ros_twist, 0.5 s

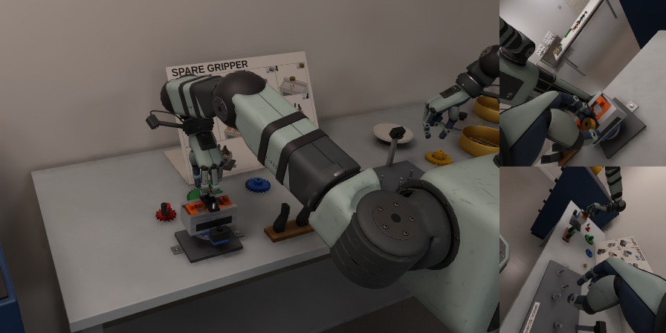R 432 -281 1018, 0 -1 -100, 42 91 -1, 10, tips 12 23 104, 12 56 105, 5 37 62, -8 34 55. L 520 266 948, 1 0 -100, 100 5 1, 26, tips 14 -18 104, 22 -56 104, 5 -58 104, -8 -34 54. Base. Camera -292 611 1520, 75 -42 -51, -46 -89 6

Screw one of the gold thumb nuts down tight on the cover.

right_twist: {linear: {x: -0.001, y: 0.000, z: 0.000}, angular: {x: -0.01, y: 0.00, z: 0.00}}
right_gripper: {position: 0.010}
right_thumb: {thumb_x: 0.000, thumb_y: 0.000, thumb_z: 0.000}
right_index: {index_x: 0.000, index_y: 0.000, index_z: 0.000}
right_middle: {middle_x: 0.000, middle_y: 0.000, middle_z: 0.000}
right_ring: {ring_x: 0.000, ring_y: 0.000, ring_z: 0.000}
left_twist: {linear: {x: 0.002, y: -0.003, z: 0.000}, angular: {x: -0.03, y: 0.01, z: 2.03}}
left_gripper: {position: 0.031}
left_thumb: {thumb_x: 0.001, thumb_y: -0.009, thumb_z: 0.001}
left_index: {index_x: -0.002, index_y: -0.008, index_z: 0.000}
left_middle: {middle_x: 0.000, middle_y: -0.003, middle_z: 0.000}
left_ring: {ring_x: 0.000, ring_y: 0.000, ring_z: 0.000}
cmd_vel: {linear: {x: 0.000, y: 0.000}, angular: {z: -0.003}}
